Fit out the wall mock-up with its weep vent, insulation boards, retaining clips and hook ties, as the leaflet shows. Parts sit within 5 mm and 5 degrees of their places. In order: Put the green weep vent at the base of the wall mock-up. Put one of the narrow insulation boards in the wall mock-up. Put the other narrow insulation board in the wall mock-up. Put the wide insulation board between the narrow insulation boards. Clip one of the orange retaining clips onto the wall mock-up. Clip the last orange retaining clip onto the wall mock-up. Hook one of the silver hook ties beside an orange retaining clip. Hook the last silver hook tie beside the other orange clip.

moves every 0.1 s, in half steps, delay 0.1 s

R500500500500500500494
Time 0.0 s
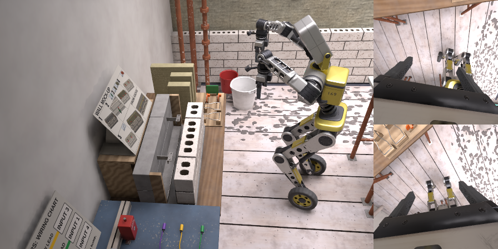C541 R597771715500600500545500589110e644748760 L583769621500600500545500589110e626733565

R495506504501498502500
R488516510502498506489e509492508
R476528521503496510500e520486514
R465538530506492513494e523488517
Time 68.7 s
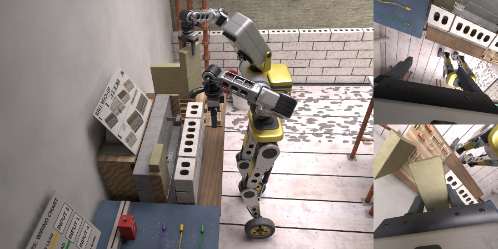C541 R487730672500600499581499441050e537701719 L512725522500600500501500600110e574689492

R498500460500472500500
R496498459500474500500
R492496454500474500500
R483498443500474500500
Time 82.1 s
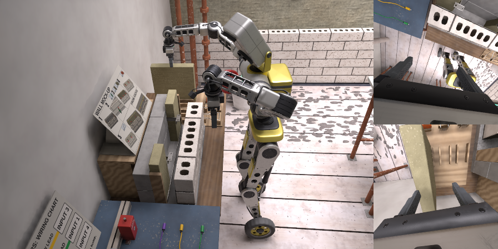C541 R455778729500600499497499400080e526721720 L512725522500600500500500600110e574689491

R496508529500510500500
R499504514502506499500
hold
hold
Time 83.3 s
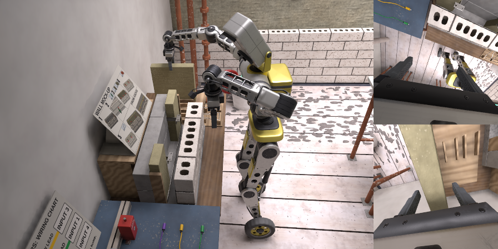C541 R454792737500600500487500401080e524728719 L512725522500600500500500600110e574689492

R500526500
R500518500
hold
hold
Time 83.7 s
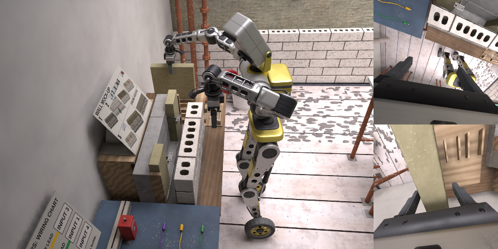C541 R454797737500600500487500401080e523730719 L512725522500600500500500600110e574689492

hold
R501500502500500500480
R501500504500500500460
R501500504500500500460
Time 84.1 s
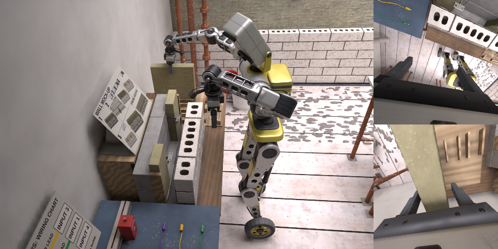C541 R454797737500600500487500401059e523730719 L512725522500600500500500600110e574689492

R498500501500500500460
R500500500500500500490
R500500500500500500490
R500500500500500500490
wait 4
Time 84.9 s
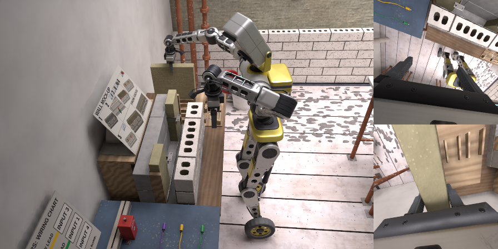C541 R455797737500600500487500401050e523730719 L512725522500600500500500600110e574689492

R500488500
R500472500
R500448500
R500430497
R506418495501496502500
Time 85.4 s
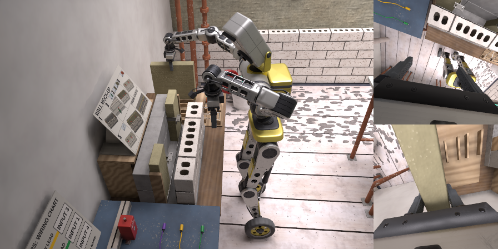C541 R455791737500600500487500401050e524728719 L512725522500600500500500600110e574689492

R516416494501492502500e523460509
R529420491498490501500
R538424486498490501500
R544428484500492500500
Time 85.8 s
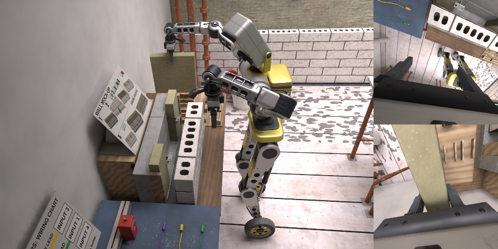C541 R459772736499600500494500400050e532719723 L512725522500600500500500600110e574690492

R547430481500490500500
R547432481499488498500
R546436480499486498500
R537442479500480500500
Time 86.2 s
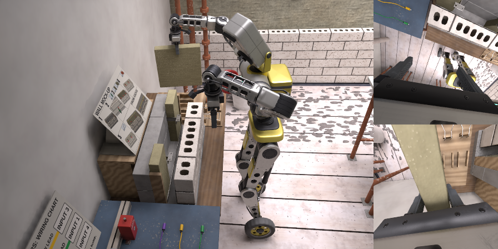C541 R468759732500600501500501400050e539716726 L512725522500600500500500600110e574690492

R530450480500474500500
R527454482500472500500
R526454481498472501500
R526454481498472501500
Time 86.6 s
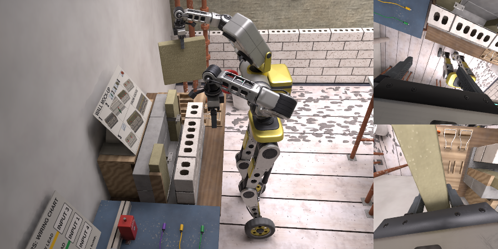C541 R476746728500600501521501402050e545714728 L512725522500600500500500600110e574690492

R526456478500470500500e514486501
R523460478500472500500
R523464478500472500500
R520468477500472500500
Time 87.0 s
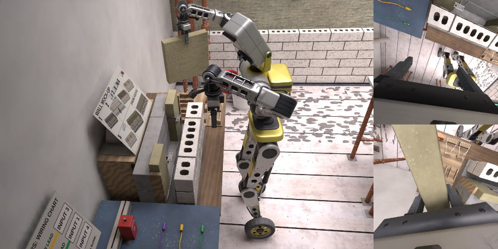C541 R482737723499600500542500409050e548712728 L512725522500600500500500600110e574690492

R519472476500472500500e512484498
R518478474500472500500
R518484474500472500500e514484498
R516490473500472500500
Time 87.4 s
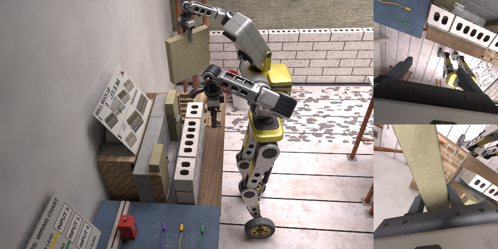C541 R486732718500600500561500421050e550709728 L512725522500600500500500600110e574689491

R515494471500472500500
R514498470500472500500
R514498467500472500500
R514498464500472500500e507494499
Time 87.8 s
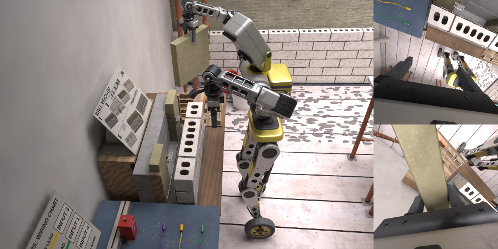C541 R489731712499600500575501434050e551709729 L512725522500600500500500600110e574689491

R514498464500472500500
R511498464500472500500
R509498461500472500500
R505498456500472500500
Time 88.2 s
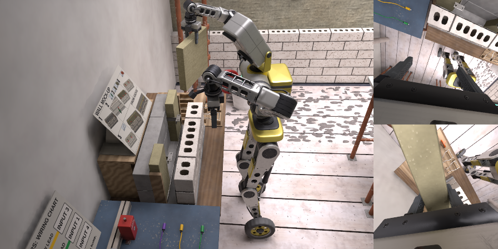C541 R492731704499600500589501454050e552708728 L512725522500600500500500600110e574689492

R501498452500474500500
R495498441499480498500
R491496431500490500500
R489498420500496500500e475464474
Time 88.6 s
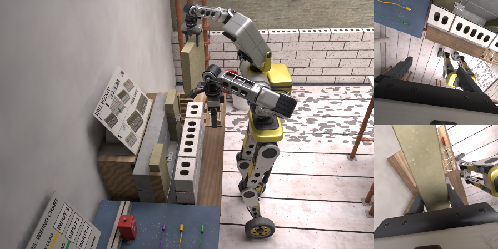C541 R492731694500600500595500470050e549706727 L512725522500600500500500600110e574689492

R490498414500498500500
R488498415500498500500
R487498417
R484498416e464462455
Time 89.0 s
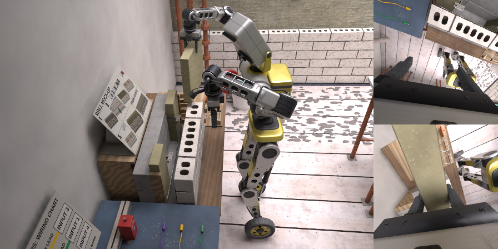C541 R490731675500600500596500472050e543698720 L512725522500600500500500600110e574689492

R485496415500498500500
R488496415
R488496415
R485496418e465470443
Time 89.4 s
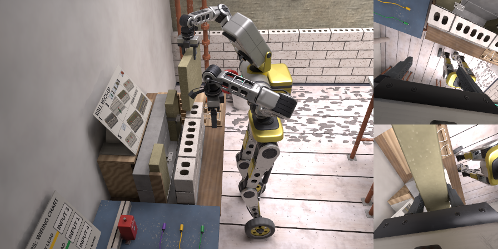C541 R487731654500600500596500473050e532690706 L512725522500600500500500600110e574689492

R487498417
R484498416501498502500
R485498418
R488498424e474486438
